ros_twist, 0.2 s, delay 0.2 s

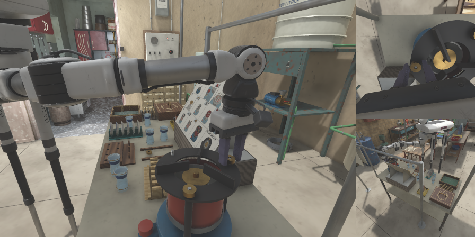R 916 -8 229, 0 0 -100, -75 -67 0, 34. Base. Camera 885 -407 471, -24 91 -35, 97 26 2

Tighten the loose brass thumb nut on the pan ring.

twist: {linear: {x: 0.000, y: -0.002, z: 0.000}, angular: {x: 0.00, y: 0.00, z: 0.71}}
gripper: {position: 0.000}
cmd_vel: {linear: {x: 0.000, y: 0.000}, angular: {z: 0.00}}
